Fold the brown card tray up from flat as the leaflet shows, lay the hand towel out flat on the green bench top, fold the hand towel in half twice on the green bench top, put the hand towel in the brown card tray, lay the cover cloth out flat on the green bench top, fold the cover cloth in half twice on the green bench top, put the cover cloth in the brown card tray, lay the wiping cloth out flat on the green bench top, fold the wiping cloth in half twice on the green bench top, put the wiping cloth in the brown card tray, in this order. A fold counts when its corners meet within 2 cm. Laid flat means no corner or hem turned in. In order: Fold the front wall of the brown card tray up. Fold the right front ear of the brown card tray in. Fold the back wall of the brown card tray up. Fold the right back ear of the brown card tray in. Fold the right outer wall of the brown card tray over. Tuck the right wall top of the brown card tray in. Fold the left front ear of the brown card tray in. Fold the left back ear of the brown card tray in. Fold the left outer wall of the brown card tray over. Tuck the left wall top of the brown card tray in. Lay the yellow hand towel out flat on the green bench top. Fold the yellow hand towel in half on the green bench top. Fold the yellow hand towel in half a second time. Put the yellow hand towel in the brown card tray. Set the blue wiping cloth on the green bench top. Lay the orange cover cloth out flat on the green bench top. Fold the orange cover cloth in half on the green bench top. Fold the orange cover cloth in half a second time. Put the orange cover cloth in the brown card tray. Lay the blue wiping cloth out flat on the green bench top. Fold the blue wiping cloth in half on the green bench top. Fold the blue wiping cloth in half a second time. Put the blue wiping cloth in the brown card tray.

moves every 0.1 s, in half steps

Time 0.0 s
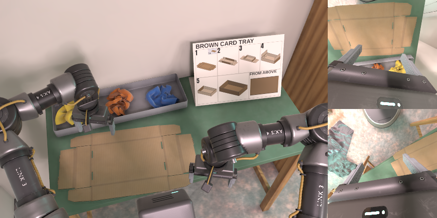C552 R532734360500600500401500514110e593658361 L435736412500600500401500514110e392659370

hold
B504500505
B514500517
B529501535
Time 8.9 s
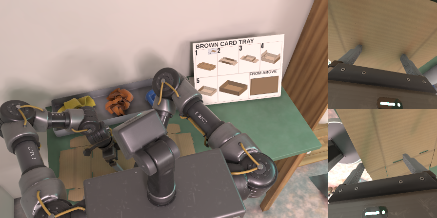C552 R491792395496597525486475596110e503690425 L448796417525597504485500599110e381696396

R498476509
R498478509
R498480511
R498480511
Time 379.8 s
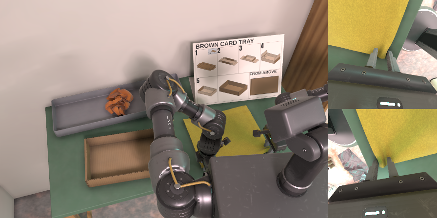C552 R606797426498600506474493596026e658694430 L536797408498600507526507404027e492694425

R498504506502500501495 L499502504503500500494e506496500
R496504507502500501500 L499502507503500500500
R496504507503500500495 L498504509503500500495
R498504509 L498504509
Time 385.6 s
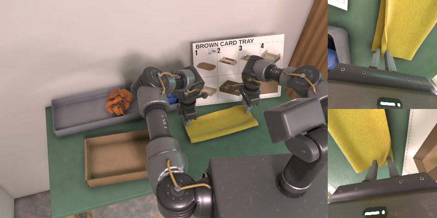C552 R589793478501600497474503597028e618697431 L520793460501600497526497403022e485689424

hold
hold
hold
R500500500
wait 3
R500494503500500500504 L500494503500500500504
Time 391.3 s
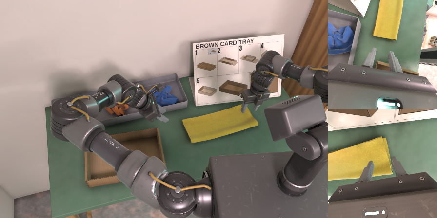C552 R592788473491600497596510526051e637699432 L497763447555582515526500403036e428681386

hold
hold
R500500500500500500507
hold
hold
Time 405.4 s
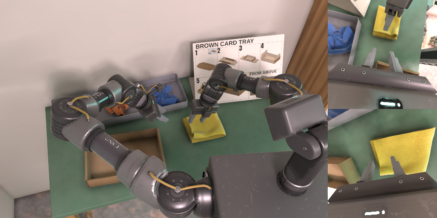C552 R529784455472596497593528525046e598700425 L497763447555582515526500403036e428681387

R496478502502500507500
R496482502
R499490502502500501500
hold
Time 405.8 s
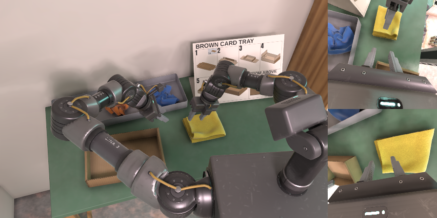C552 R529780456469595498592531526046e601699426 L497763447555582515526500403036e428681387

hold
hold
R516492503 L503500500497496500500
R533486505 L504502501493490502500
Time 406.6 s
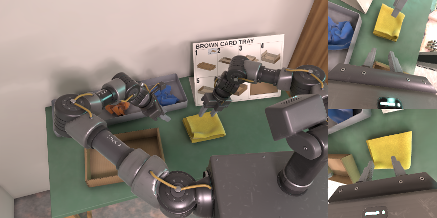C552 R542775458467594499591532527049e616697430 L499763448552584514536493407040e430681389

R584474507499496502500 L509502505489484504500
R596470509499496504500e604478511 L509502505489482504500
R607468508500496506500 L510506504488482505500
R612468505499496507500 L512506505486480507500
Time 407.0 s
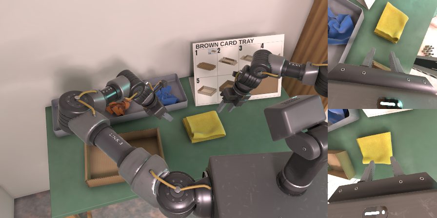C552 R559770459465594498590534529044e637693433 L500764449548587513546488412040e433681392

R615470502499496507500 L513506506485476508500
R613474501498496509500 L513508506485474508503
R608476501499496510503 L515510507485474508500
R603478500498496511497 L516510506483472507500
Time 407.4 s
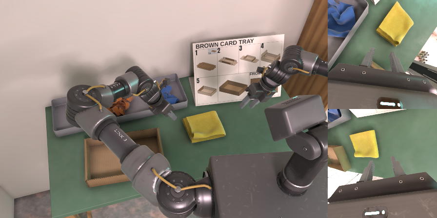C552 R584763459458591497586540532047e661691429 L503766451540591511563481425043e437680397

R594482499499498510500 L519512506483470507495
R581488499498498509500 L518512507484468510500
R568492498498498509500 L518514507485466511500
R561494500498498509500 L519516509485466511500
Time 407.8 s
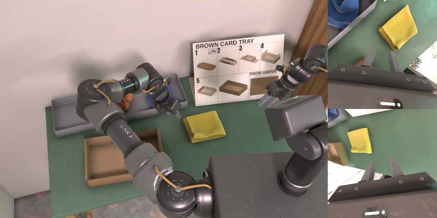C552 R600761459453588496583546532041e677691422 L507769452532594509580478444038e444680403

R551494499499498507500 L522520508485466511500
R543496500500498506500 L522520508485464511500e549500535
R525498498e520494489 L523520507487464512500
L522520508489466512500
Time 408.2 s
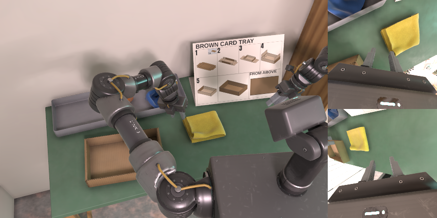C552 R608760459450586495581549533041e685691418 L511773454523597506593480468038e453681410

L522520508489468512500
L519524509489468512500
L519522509491470511500
L520522507494472510500
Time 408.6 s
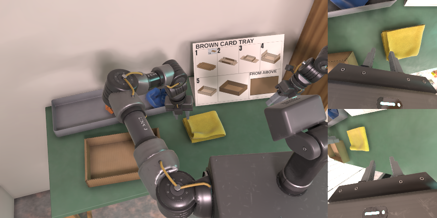C552 R607760459450586495581549533041e685691418 L515777455515599504598485487038e463683416

L519520506494474510500
L517518504495474509500
L515520505495476509500
L512518505498480509500
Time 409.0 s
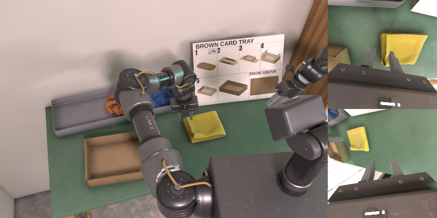C552 R607760459450586495581549533041e685691418 L519781457507600502599493507038e471686419

L512516505498482509500
L512514505498482506500
L511514502498484506500
L509514502498486506500
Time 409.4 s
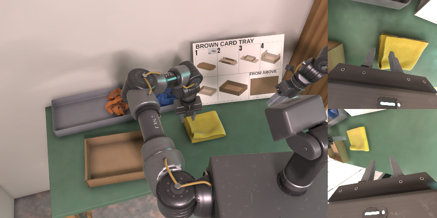C552 R608760459450586495581549533041e685691418 L521784457503600501598497518038e477689421

L510512504498488506500
L510510504499488504500
L506506502500492503500
hold
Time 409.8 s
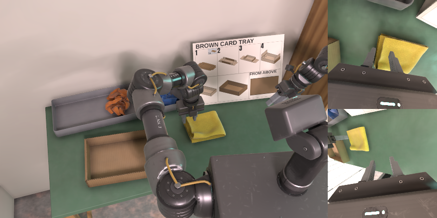C552 R608760459450586495581549533041e685691418 L523786458500600500597500526038e481690423

hold
L498500499
hold
L500502500500500500503
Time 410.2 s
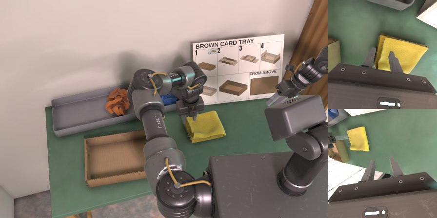C552 R607760459450586495581549533041e685691418 L523786458500600500597500526038e481690423

L500506503
L502512504500500500494
L502516507
L503520508500500500486
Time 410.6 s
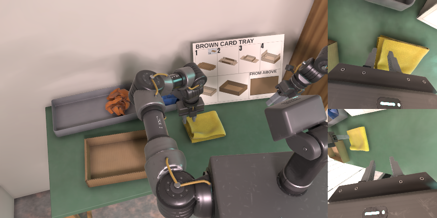C552 R607760459450586495581549533041e685691418 L523789459500600500597500526027e482692423

L506520508
L506518505
L505514504
L500510503
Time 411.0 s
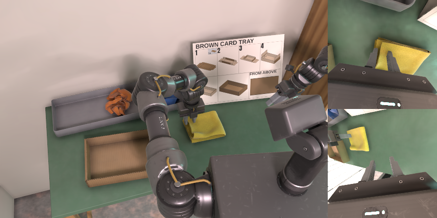C552 R608760459450586495581549533041e685691418 L524792460500600500597500526027e485695423

hold
L502500501500500500493
L504498501
L507500501500500500488
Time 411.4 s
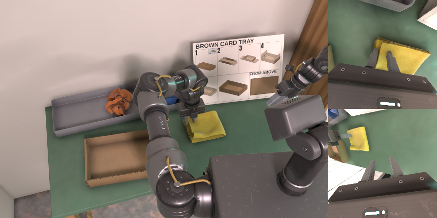C552 R607760459450586495581549533041e685691418 L524793461500600500597500526019e485695423

L507500501
L507500501500500500495
L506498502
L506500502500500500497
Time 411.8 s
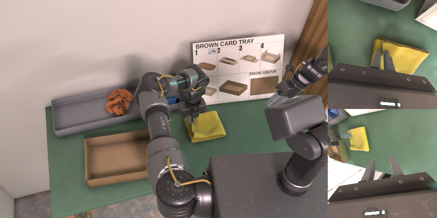C552 R607760459450586495581549533041e685691418 L526792461500600500597500526005e487695424

L506500502
hold
hold
L500502500500500500495
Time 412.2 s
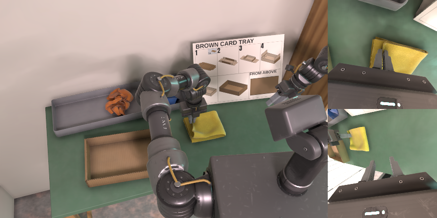C552 R608760459450586495581549533041e685691418 L526792461500600499597500526003e487695424

hold
L503502500
hold
hold
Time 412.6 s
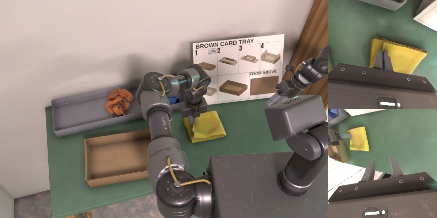C552 R607760459450586495581549533041e685691418 L527792461500600499597501526003e488695424

L500500500
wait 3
L500494500
L501488498
L500482500
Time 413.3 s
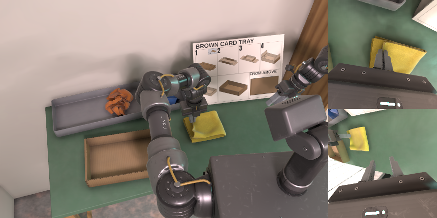C552 R607760459450586495581549533041e685691418 L527791461500600500597500526003e487694424

L498482499
L498484499
L494490498
L487496497
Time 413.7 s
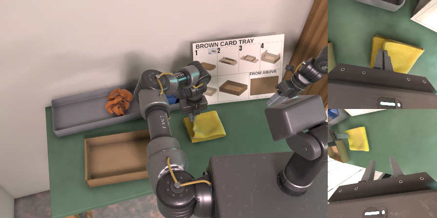C552 R608760459450586495581549533041e685691418 L526788461500600499597500526003e486692424

L481502494
L484508494
L490512496
L497514500
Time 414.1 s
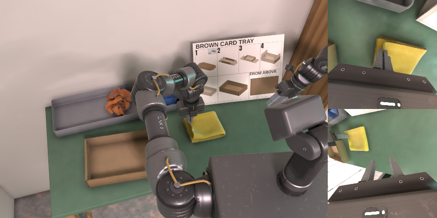C552 R607760459450586495581549533041e685691418 L523790460500600499597500526003e484693423

L502512501
L502508501
hold
hold
hold
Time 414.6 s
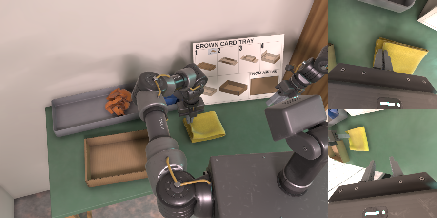C552 R607760459450586495581549533041e685691418 L523791460500600499597500526003e484694423

L500500500500500500521
hold
hold
hold
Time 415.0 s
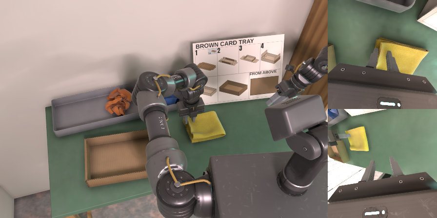C552 R607760459450586495581549533041e685691418 L523791460500600499597501526024e484694423

L498496499
L497488497501500498500
L495480496503500497508
L495472496502500494500
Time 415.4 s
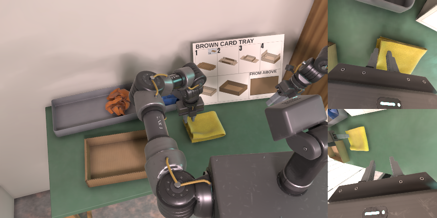C552 R608760459450586495581549533041e685691418 L523789460501600500597499526024e482693423

L497468495502500489523
L499464492504500483500
L502470486506500481515
L502478486504500483500
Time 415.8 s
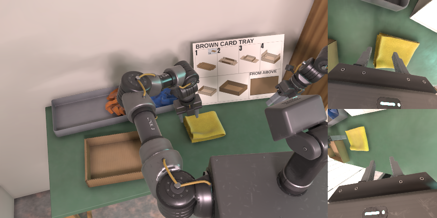C552 R607760459450586495581549533041e685691418 L523782458512599504596488526059e472690420

L502488489503500487500
L502496494501500493500
hold
hold
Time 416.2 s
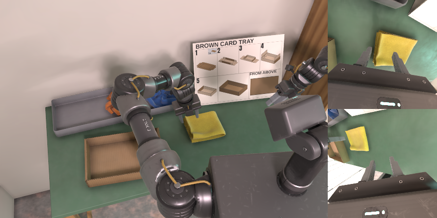C552 R607760459450586495581549533041e685691418 L523781457516599505595483526059e468690418

hold
hold
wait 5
L500498500
L501500498
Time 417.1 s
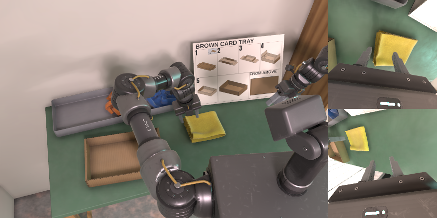C552 R607760459450586495581549533041e685691418 L523781457516599504595483526059e468690418

L504506495
L507514492500500497500
L511522491e501510498
L511528491
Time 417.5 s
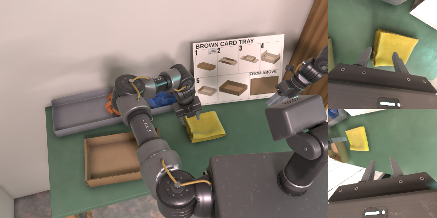C552 R608760459450586495581549533041e685690418 L524784456517598504595482526059e468692418

L511536491501500498500
L508542491
L505540497501500498500
L501536498
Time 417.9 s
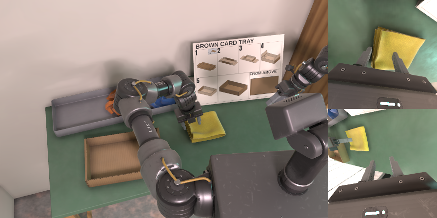C552 R607760459450586495581549533041e685690418 L526791454518598505595481526059e469697418

L500530500
L500522500
hold
L500504500500500500495
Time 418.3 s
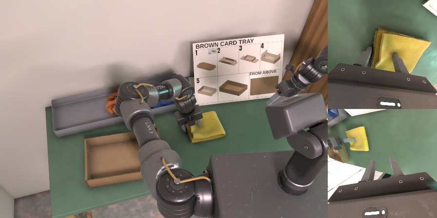C552 R607760459450586495581549533041e685690418 L526796454519598505595481525059e470700418

L500504500500500497500
L503502500501500496492
R500500500 L503502500501500496500
L506502500501500496496
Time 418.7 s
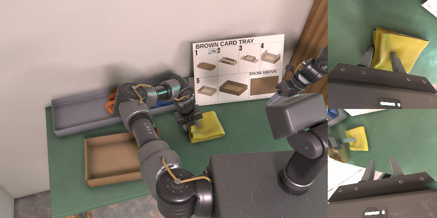C552 R608760459450586495581549533041e685690418 L527796455521598506594479525048e468700417

L507502501501500496500
L507502501501500496494
L509502502501500493500
L507502501501500493495
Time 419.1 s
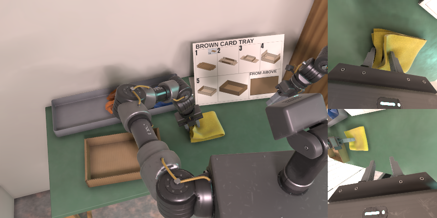C552 R608760459450586495581549533041e685690418 L528796455525597507593474525038e467701417

L507502501502500491500
L504502501502500491495
L504502501504500490500
L506502500504500490495
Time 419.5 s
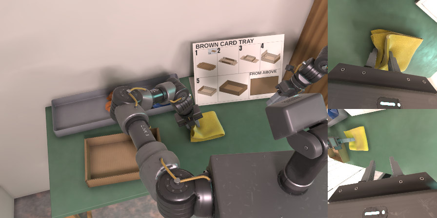C552 R608760459450586495581549533041e685690418 L529796455531595508592468525029e464703415

L507502501503500487500
L507502501503500487494
L506502500501500490500
L506502500500500494493
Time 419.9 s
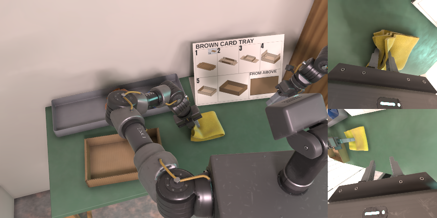C552 R607760459450586495581549533041e685690418 L530795455538592510589460524020e461705413

L507500501
L507500501
L507500501500500500492
hold
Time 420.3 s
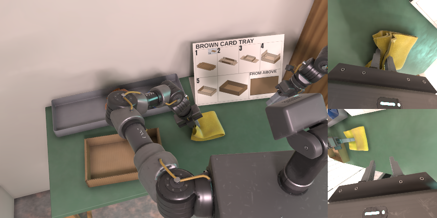C552 R608760459450586495581549533041e685690418 L531795456539591511588459524013e461705413

hold
L503504500500500500493
L503504500500500500493
hold
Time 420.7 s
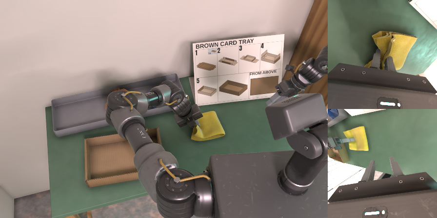C552 R608760459450586495581549533041e685690418 L532795456539591511588459524012e461705413

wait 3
L503494497
L504486498
L504474501
L506464502
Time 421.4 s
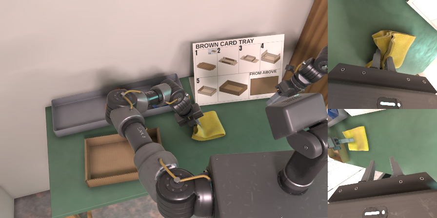C552 R608760459450586495581549533041e685690418 L532792456539591511588459524012e461704413

L506456502
L506458500
L503466500
L502476501
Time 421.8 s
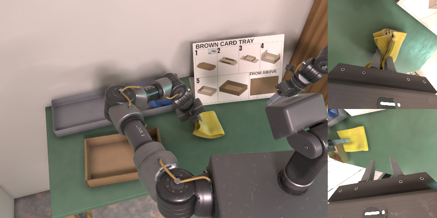C552 R608760459450586495581549533041e685690418 L533784456539591511588460524012e460699414

L502488501500502500500
hold
hold
hold
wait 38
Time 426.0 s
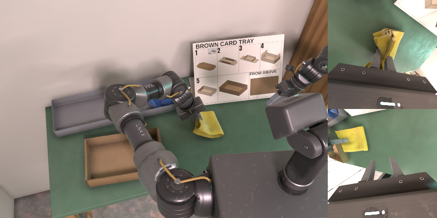C552 R608760459450586495581549533041e685690418 L533783456539592510588460523012e460698414

L498486499
L498472499
L497462497
L498464493
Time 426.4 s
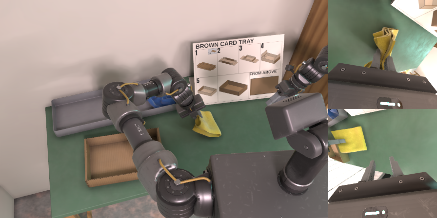C552 R608760459450586495581549533041e685690418 L533777456539591511588460523012e459695414

L498464493
L497464495
L494462495
L492462493
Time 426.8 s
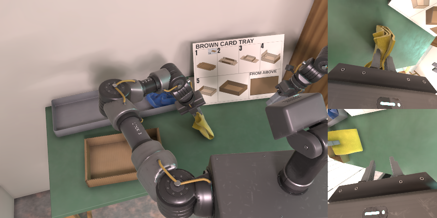C552 R608760459450586495581549533041e685690418 L532770455539592510588460523012e457691413

L492462493
L492464491
L489462488
L483462486
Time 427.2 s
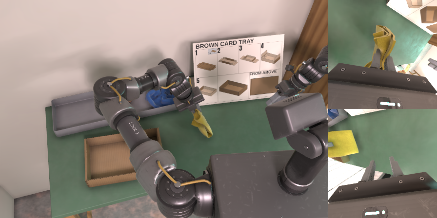C552 R608760459450586495581549533041e685690418 L530763453539591511588460523012e454687411

L475460481
L467458474500502500500
L459456467
L455458461500504500500
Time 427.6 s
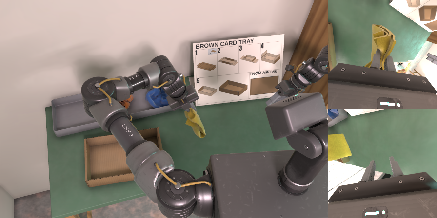C552 R608760459450586495581549533041e685690418 L523754447539591511589460523012e447682406

L447466457
L440472456502504501500
L436482458
L435490459500504500500
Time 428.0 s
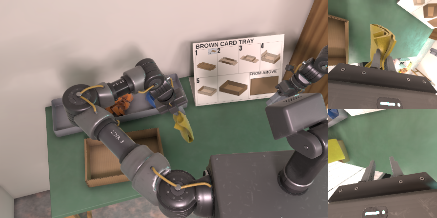C552 R608760459450586495581549533041e685690418 L511749439539592511589460521012e437679396

L433498458500506500500
L429502457500506500500
L425502456498506499500
L420502457498508499500
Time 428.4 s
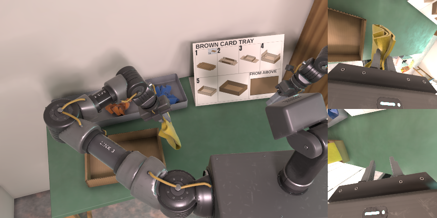C552 R608760459450586495581549533041e685690418 L496749430540591509590459518012e426680383

L419502459
L427502463499506502500
L454500476
L482500490
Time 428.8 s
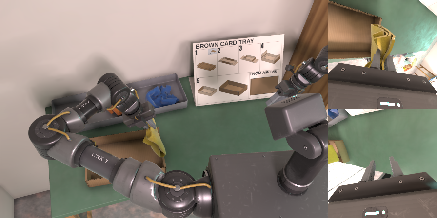C552 R607760459450586495581549533041e685690418 L484750424540592507590460516012e419681371

L500500500500502500500
hold
hold
L494500498
